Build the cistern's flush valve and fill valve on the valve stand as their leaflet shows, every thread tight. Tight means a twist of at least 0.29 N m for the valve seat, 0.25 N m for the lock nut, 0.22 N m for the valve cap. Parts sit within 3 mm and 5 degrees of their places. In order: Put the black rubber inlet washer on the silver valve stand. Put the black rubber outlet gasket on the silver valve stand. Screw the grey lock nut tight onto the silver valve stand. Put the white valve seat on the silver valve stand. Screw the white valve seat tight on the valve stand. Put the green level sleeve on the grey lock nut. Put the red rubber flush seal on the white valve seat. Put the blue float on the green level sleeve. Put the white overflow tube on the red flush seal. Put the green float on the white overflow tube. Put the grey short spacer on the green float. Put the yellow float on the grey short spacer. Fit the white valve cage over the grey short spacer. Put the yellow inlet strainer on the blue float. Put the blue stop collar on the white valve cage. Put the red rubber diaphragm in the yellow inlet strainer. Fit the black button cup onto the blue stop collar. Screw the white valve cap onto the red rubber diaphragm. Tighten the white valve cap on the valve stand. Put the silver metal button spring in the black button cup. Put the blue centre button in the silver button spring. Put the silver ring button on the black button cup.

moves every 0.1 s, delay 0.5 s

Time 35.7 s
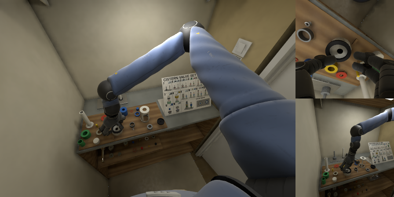C544 R447665347478596517429496429048t500464663i515535666m485535666e551539381

hold
hold
hold
R500506501
R502513502
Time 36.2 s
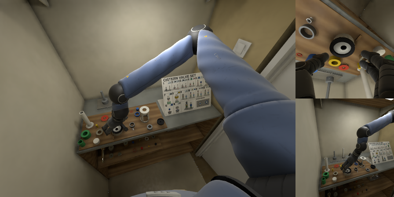C544 R448664350465590527429494429087t500445677i515554678m485554678e561543382

R502516501
R501513500e505511500
R500507499
hold
hold
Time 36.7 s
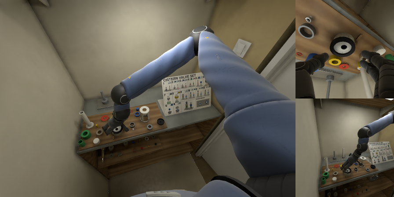C544 R449665350464589528429494429087t500444676i515554678m485554678e562544382

hold
Rt500505500i500496500m500496500
Rt500511495i500489495m500489495
Rt500503500i500497500m500498500
Rt500502501i500498501m500498501
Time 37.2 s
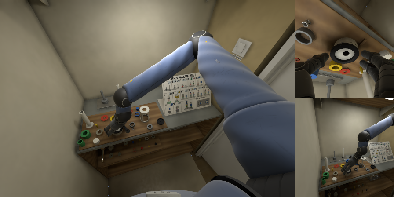C544 R449670351464589528429494429087t500444676i515554678m485554678e563548382

Rt500503500i500496500m500497500
Rt500509498i500492498m500492498
R499498500t500511497i500490497m500491497
R497491504t500511498i500489498m500492498
R494483509
R487479518
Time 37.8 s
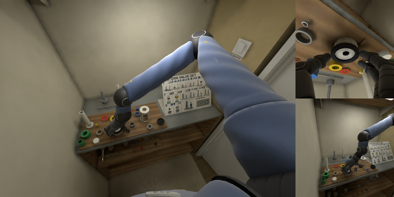C544 R449670351464589528429493429077t500450676i515549677m485549677e563548382

R482480527500501499500i500488498
R478480535e500488499
R476480540500501500500e500488499
R475479543e500490499
R475479543500501500500e496491499
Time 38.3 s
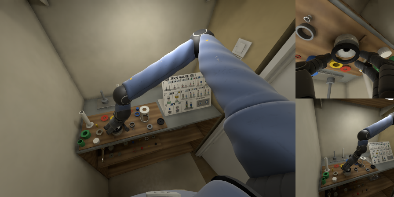C544 R448666353464589528429493429065t500455674i515548676m485538674e564546382

R474480543e492492499
R473480542e489492499
R474480541501501501500e488494499
R475480540e487494499
R476479540500501500500
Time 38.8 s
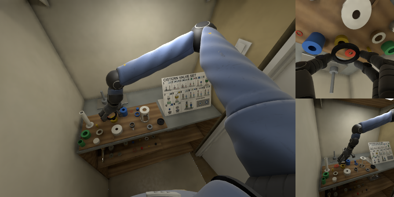C544 R437657372465589528428494430065t500455674i515548676m485537674e562539381

R476478540500501500500
R476482539501501500500
R477487536e479498498
R480493530501501501500
R484498523
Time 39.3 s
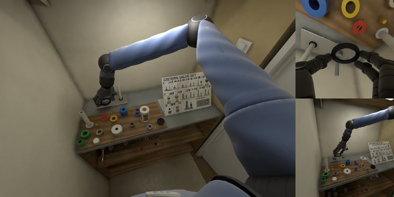C544 R424646395465589528428493431065t500455674i515548676m485537674e556533380

R490502513501501500500
R494505506
R498511502
R499519500
R499528498
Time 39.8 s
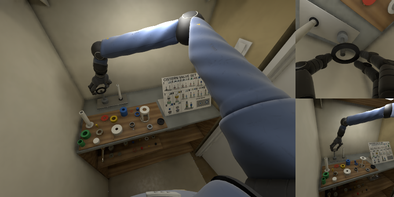C544 R412639415466590528427493432065t500455674i515548676m485537674e546531379

R499536497e494522502
R500539498
R500537498
R500529498
R500519498
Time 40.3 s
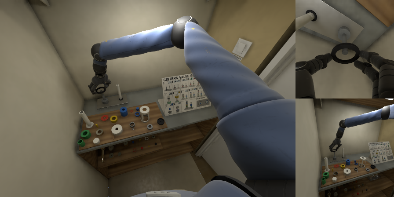C544 R410644420466589529426494433065t500455674i515548676m485537674e542536380

R500508499
hold
R500499499
hold
hold
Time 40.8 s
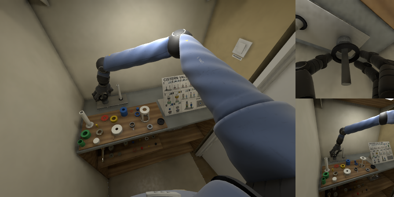C544 R410663419466589529426494433065t500455674i515548676m485537674e540547380

hold
R499500499
R500502499499500501500
R500504500
R500504501
R499504500
R499504499
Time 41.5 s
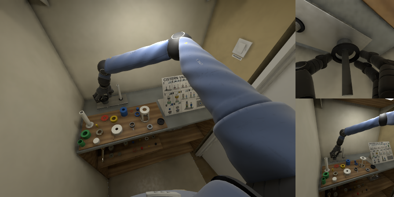C544 R410666420466589529426494433065t500455674i515548676m485537674e540549381

R499504499
R499504499
R499504499
R499504499e497503501
R499504499
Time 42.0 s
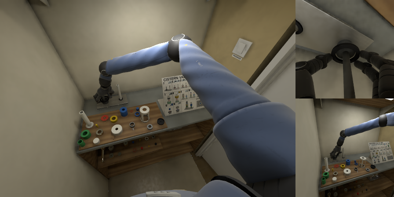C544 R410668420465589528426492433065t500455674i515548676m485537674e541551381

R499504499
R500505499
R499505499
R499504498
R499502498
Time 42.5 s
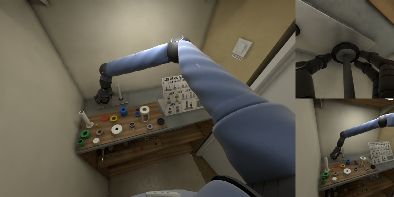C544 R410671420465589528426492433065t500455674i515548676m485537674e540553381

R499499499
hold
hold
hold
R500499499
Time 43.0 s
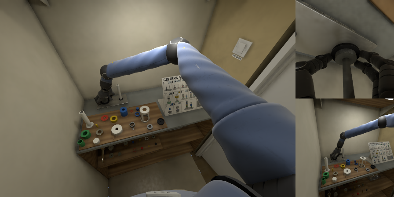C544 R410674420465589528426492433065t500455674i515548676m485537674e539554381

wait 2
Rt500504499i500494499
Rt500500501i500500501
Rt500498503i500501503m500502503
Rt500497502i500502502m500503503
Rt500495501i500503501m500504503
Rt500491501i500506500m500510502
Rt500489501i500504500m500511501
Rt500489501i500502500m500510500
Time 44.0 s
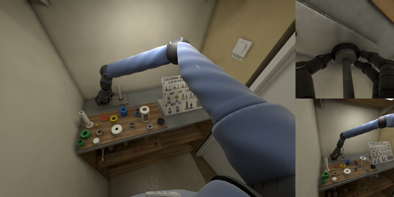C544 R410674420465589528426492433066t500455674i515549676m485537674e539554381

Rt500491500
Rt500493500i500499500m500504500
R500493499
R499481499499501501500
R499466499500502501500t500502500
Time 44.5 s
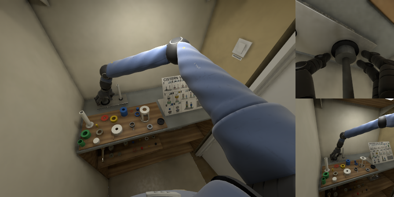C544 R410673420465589529426493433080t500449676i515555678m485547678e539554381

R500456499t500504500e504477500
R502449499500502500500t500505500e505471499
R504447497500503500500t500503500e508469498
R510452494500503501500e514475499
R517459491500503500500e521478499
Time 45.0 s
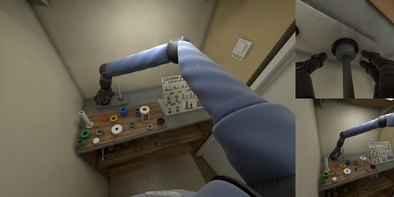C544 R410670420465589529426492433092t500439677i515554678m485554678e540552381

R528470486499503500500e528481499
R537480480499502500500
R544485478500502500500
R547488477500503500500
R548489477500503500500e546492496
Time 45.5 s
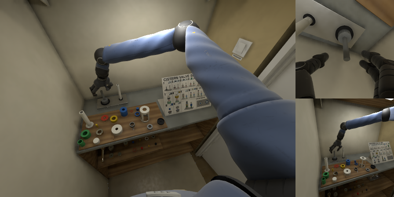C544 R412645419465588531423492437087t500444677i515554678m485554678e546537380

R549491477499503500500e547491494
R549491477499503500500e548492492
R550491476
R550491475499502499500
R548493474499503499500
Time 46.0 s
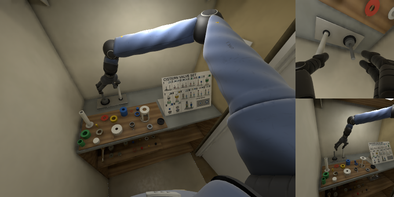C544 R432634410465588533420491441087t500444677i515554678m485554678e566529379

R545498471498503499500e540497488
R543503469496503498500e536497488
R542508466494503497500e531502489
R540514463492502496500e528505490
R539517462492502495500
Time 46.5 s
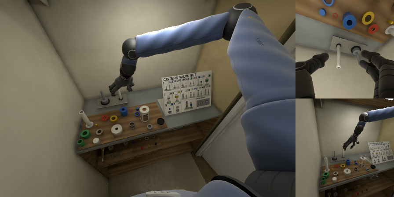C544 R459629398466588534417490444087t500444677i515554678m485554678e591524375

R538518462491503495500
R536518462491503495500
R535519463492503496500e523509491
R531523467496502498500
R525530472501502500500
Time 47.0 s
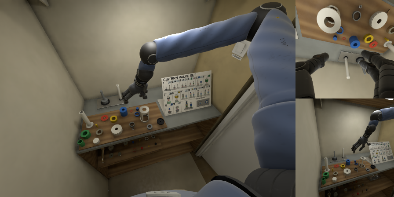C544 R482632381470591530414488450087t500444677i515554678m485554678e609524369

R517536479507502503500
R510538486512502506500e519544496
R506532492512502507500e520541494
R502523495510501506500e519537494
R500512497507501504500
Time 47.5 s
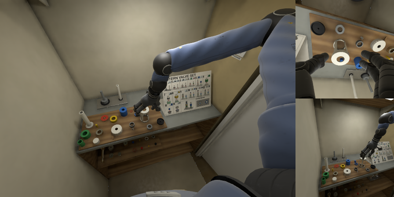C544 R501643362477595520411488455087t500444677i515554678m485554678e621529364

R499504498
hold
hold
hold
Rt500498501i500502501m500503501
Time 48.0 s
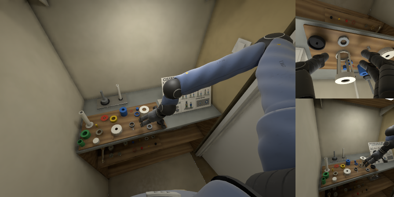C544 R506659357470588536411487456087t500444677i515554678m485554678e628547363

Rt500488503i500512503m500512502
Rt500478503i500522502m500519502
Rt500470499i500524500m500529499
Rt500480498i500523498m500520499
Rt500489498i500515498m500516498
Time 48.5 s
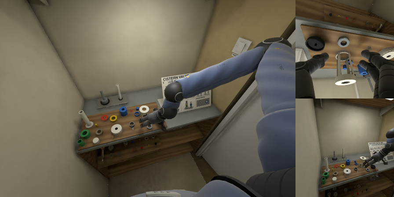C544 R506660357468587539411487456087t500444677i515554678m485554678e629549362

Rt500492498
Rt500495499m500504499
Rt500499499m500500499
Rt500510500i500491500m500491500
Rt500512500i500488500m500489500
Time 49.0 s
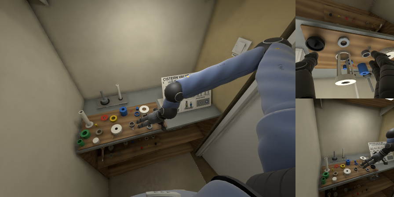C544 R506660357468587539411487456150t500413678i515586679m485585679e629549362

Rt500511499i500490499m500489499
Rt500509499i500490499m500490499
Rt500507500i500489500m500489500
Rt500506500i500488500m500488500
Rt500506500i500488500m500488500
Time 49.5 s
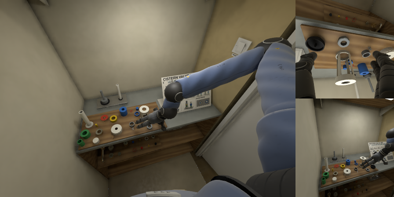C544 R506660357468587539411487456148t500414677i515584679m485584679e629549362

Rt500507500i500489500m500488500
Rt500508500i500488500m500488500
Rt500508500i500488500m500488500
Rt500509500i500488500m500488500
Rt500509500i500488500m500488500
